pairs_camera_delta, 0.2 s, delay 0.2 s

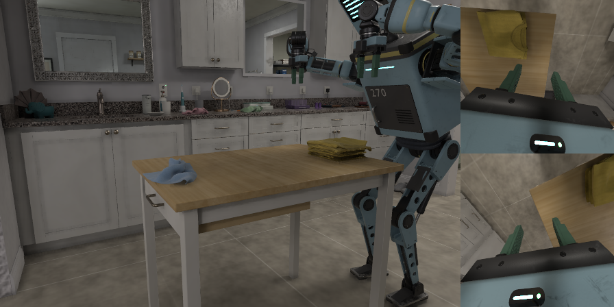R 341 -366 1571, 1 98 18, 30 17 -94, 60. L 488 -282 1102, 1 98 18, 30 17 -94, 60. Base. Camera 1017, -1 -98 -18

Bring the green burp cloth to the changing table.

R: position x=+0 y=+0 z=+1 rotation rx=-0.1 ry=+0.0 rz=+0.0 | L: position x=+0 y=+0 z=+1 rotation rx=-0.1 ry=+0.0 rz=+0.0 | base forward=+13 left=-27 turn_left=-1.9
